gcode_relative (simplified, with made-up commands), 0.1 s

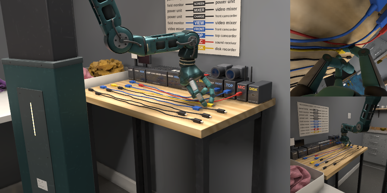R 350 -302 12, -12 -56 -82, -17 -80 57, 31, tips 0 29 106, 19 11 152, -18 11 153. Base. Camera -724 -786 355, 79 55 -26, 56 -83 -5

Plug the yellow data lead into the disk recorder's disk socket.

G91 G1 X0.8 Y-0.3 Z-0.4 A0.0 B0.0 C0.0 S31.3
